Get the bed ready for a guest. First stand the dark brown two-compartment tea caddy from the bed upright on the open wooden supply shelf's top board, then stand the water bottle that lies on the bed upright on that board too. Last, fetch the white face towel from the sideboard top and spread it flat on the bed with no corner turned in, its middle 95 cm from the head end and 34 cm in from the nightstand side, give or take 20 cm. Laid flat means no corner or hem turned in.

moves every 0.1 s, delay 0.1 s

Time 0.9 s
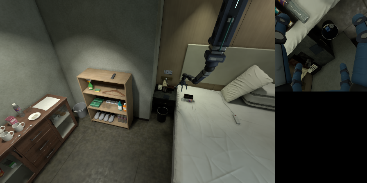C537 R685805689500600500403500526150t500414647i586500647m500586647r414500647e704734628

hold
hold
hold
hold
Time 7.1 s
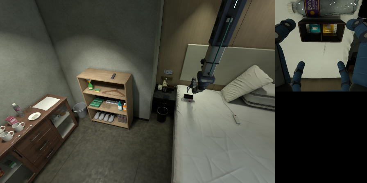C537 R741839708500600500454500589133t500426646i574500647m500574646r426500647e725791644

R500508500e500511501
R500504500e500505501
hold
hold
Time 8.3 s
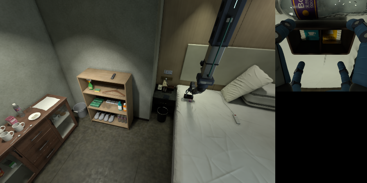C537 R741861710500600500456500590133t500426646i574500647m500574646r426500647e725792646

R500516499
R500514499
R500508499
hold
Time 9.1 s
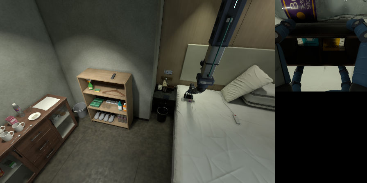C537 R741867710500600500456500590129t500428646i573500646m500573646r427500646e724792646

Rt500503500i495500500m500495500r505500500
Ri495500500m500495500r505500500
Rt500496500i494500500m500494500r506500500
Ri494500500m500494500r506500500
Rt500496500i500500501m500494500r506500500
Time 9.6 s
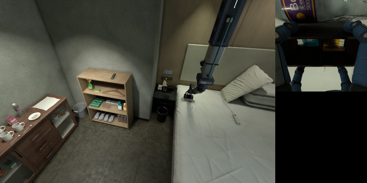C537 R741867710500600500456500590119t500431646i566500646m500565646r435500646e725792646

Ri501500500m500499500r506500500
Rt500508501i490500501m500491501r508500501
Rt500521500i471501498m500474498r525500498
Rt500532498i456501493m500459493r540500493
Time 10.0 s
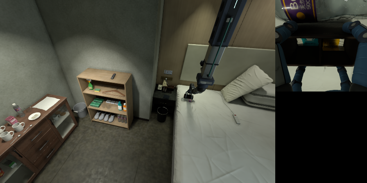C537 R741867710500600500456500590111t500433647i563498647m498560647r441501647e725792646

Rt500532497i454502491m502456490r544498490
Ri458506491m506458490r542493489
Ri461511491m510462491r541488489
Ri461514491m511463491r540487489
Ri461515491r540485489
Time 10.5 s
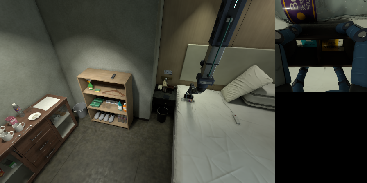C537 R741867710500600500456500590099t500439647i557493647m494554646r445507647e725792646

R500499500
R500492502i461517491m513463491r540483489
R501483504i461518491r540482489
R501475505i461519490m514463490r541480488
R499470505i461520490m515463490r541479488
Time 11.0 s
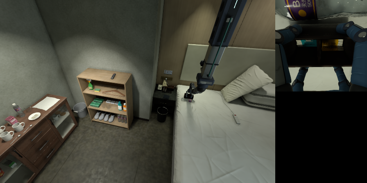C537 R741861711500600500456500590100t500439647i557494647m494554646r445507647e725792646

R490465507500498500500i461521490m516463490r539478489
R480462511500495500500i461522490r539477489
R466468515499492500500i461523489m517463490r539476488
R457476518499490500500t499527497i461524489m518463490r539475488
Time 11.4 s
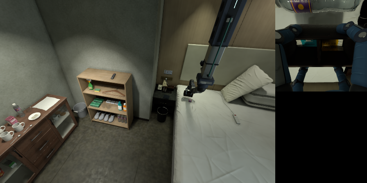C537 R733846716500600500449500586100t500439647i557494647m493554646r445506647e721789650

R451481516500489500500
R451483514500489500500t499527497i461526489m519463490r539474488
R450483512500489501500t499527497i461527489m520463490r539473488
R450482510500489501500
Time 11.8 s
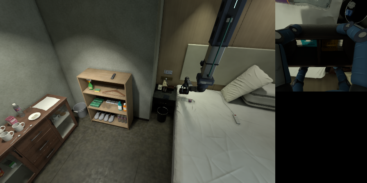C537 R711838722500600500436500577100t500439647i557494647m493554646r445506647e710783656

R449483506500490500500t499527497i461527488m521462489
R449483504500490500500
R449482503500490500500t499527497m523462489
R449482501500490500500
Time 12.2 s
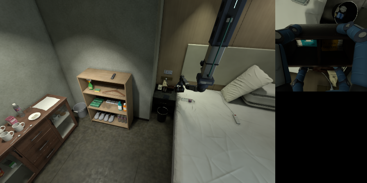C537 R689831724501600500425500566100t500439647i557494647m494554646r445506647e698777659

R449482497500489501500
R450482495500489501500t499527497i460527488m524462489
R450482493500490500500t499527497m525462488
R450482491500490500500t499527497
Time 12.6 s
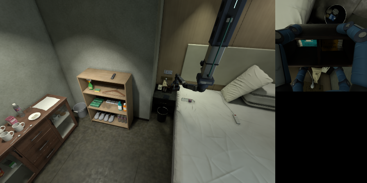C537 R666823722500600500415500553100t500439647i557494647m494554647r445506647e686770659

R450482488500490500500t499527497m526462488
R452482486500490500500t499527497
R452481484500490501500t499527497m527462488
R453481482500490501500t498527497
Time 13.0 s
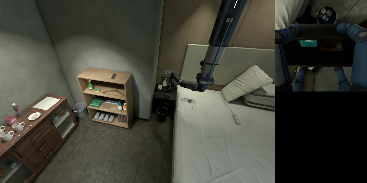C537 R645815716500600500408500539100t500439647i557494647m494554647r445506647e674764657

R454482479500490500500t498527497
R455482477500490500500t498527497
R455482475500490500500t498527497
R456481474500490500500t498527497
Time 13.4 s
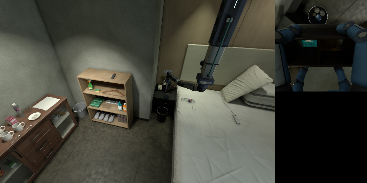C537 R624807706500600500403500524100t500439647i557494647m494554647r445506647e662758653

R458481472499491501500t498527497
R460481470499491501500t498527497
R461482468500490500500t498527497
R462481466500490500500t498527497i461527488
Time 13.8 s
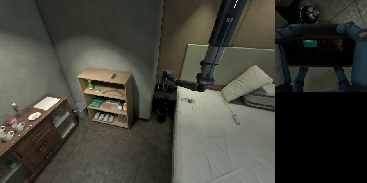C537 R606799693500600500400500510100t500439647i557494647m494554647r445506647e651751646

R464481465500490500500t498527497
R465481464500490500500t498527497
R467482462500490500500t498527497
R468482460500491500500t498527497
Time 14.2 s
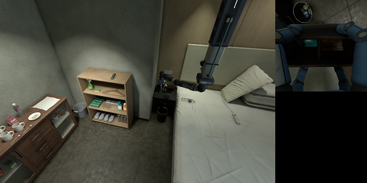C537 R591791677500600500400500495100t500439647i557494647m494554647r445506647e642744637

R471482459500491500500t498527497
R473481460500491501500t498527497
R478484465499492500500t498527497
R484487472499493500500t498527497
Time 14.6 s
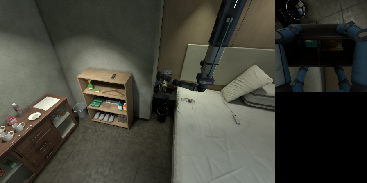C537 R579784660500600500402500482100t500439647i557494647m494554647r445506647e635737628

R491492484t498527497
R498498495500499500500t498527497
Rt498527497
Rt498527497
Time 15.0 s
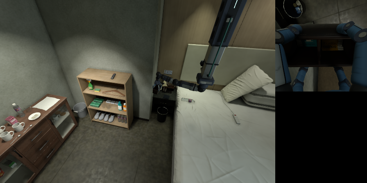C537 R577782656500600500402500478100t500439647i557494647m494554647r445506647e634735625

Rt498527497
R500497500t498527497
R500492500t498527497e500493499
R499486500t498527497e500487500
R499481500t498527497e499482500
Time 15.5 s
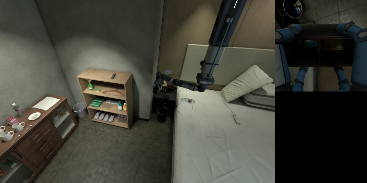C537 R577780656500600500402500478100t500439647i557494647m494554647r445506647e634732625

R500478500t498527497e499478500
R500472500t498527497e500473500
R500472501t498527497e500473500
R499476500t498527497e500476500
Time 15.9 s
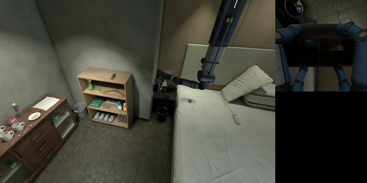C537 R577769656500600500402500478100t500439647i557494647m494554647r445506647e634721625

R500478500t498527497e500477500
R500478500t498527497e500478500
R500477501t498527497e500478500
R500478500t498527497e500478500
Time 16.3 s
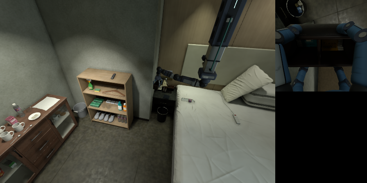C537 R577759656500600500402500478100t500439647i557494647m494554647r445506647e634711625

R500480500t498527497e500480500
R499483500t498527497e500483499
R500486500t498527497e500487500
R500484500t498527497e500485500
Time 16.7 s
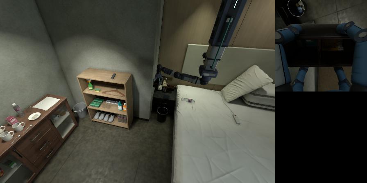C537 R577751656500600500402500478100t500439647i557494647m494554647r445506647e634704625

R500479500t498527497e500479500
R499477500t498527497e500477500
R500478500t498527497e500479500
R500479500t498527497e500480500
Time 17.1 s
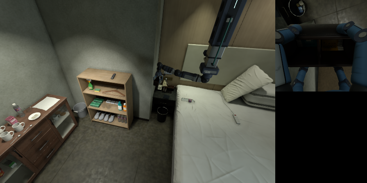C537 R577742656500600500402500478100t500439647i557494647m494554647r445506647e634695625

R500479500t498527497e500480500
R500480500t498527497e500480500
R500484500t498527497e500483500
R500489500t498527497e500488500
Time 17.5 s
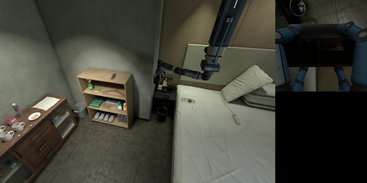C537 R577734656500600500402500478100t500439647i557494647m494554647r445506647e634687625

R499494500t498527497
R500498500t498527497
Rt498527497
Rt498527497
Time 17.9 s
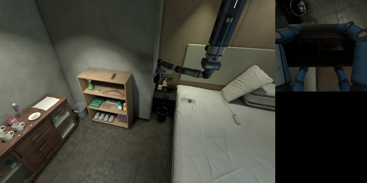C537 R577732656500600500402500478100t500439647i557494647m494554647r445506647e634685625

Rt498527497
Rt498527497
Rt498527497 B500502500
Rt498527497 B500507500
Rt498527497 B500515500
